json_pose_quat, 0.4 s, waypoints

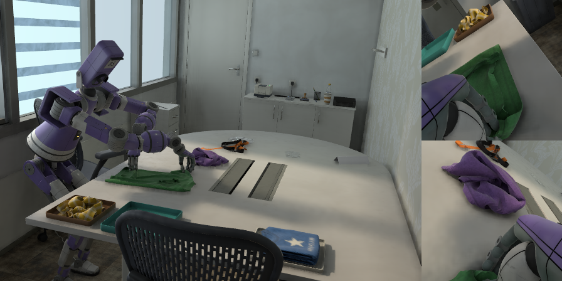R 623 140 17, 2 3 -100, 47 88 3, 11, tips 15 33 124, 21 58 126, 4 59 125, -12 59 122. L 345 46 16, 0 -1 -100, -24 97 -1, 10, tips 15 -35 125, 21 -60 126, 4 -60 126, -12 -61 121. Base. Camera 1368 -1953 782, -27 93 -26, 95 29 6
{"right": {"position": [0.623, 0.140, 0.017], "rotation": [0.005, 0.243, 0.970, 0.016], "gripper": 0.011, "thumb": [0.015, 0.033, 0.124], "index": [0.021, 0.058, 0.126], "middle": [0.004, 0.059, 0.125], "ring": [-0.012, 0.059, 0.122]}, "left": {"position": [0.345, 0.046, 0.016], "rotation": [0.000, 0.121, -0.993, 0.003], "gripper": 0.010, "thumb": [0.015, -0.035, 0.125], "index": [0.021, -0.060, 0.126], "middle": [0.004, -0.060, 0.126], "ring": [-0.012, -0.061, 0.121]}, "base": [0.000, 0.000, 0.000]}

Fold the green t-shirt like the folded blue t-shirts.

{"right": {"position": [0.623, 0.140, 0.015], "gripper": 0.000, "thumb": [0.015, 0.040, 0.124], "index": [0.021, 0.049, 0.125], "middle": [0.004, 0.050, 0.126], "ring": [-0.012, 0.051, 0.122]}, "left": {"position": [0.344, 0.048, 0.013], "rotation": [0.001, 0.121, -0.993, 0.000], "gripper": 0.000, "thumb": [0.015, -0.043, 0.125], "index": [0.021, -0.050, 0.126], "middle": [0.004, -0.050, 0.126], "ring": [-0.012, -0.053, 0.121]}}
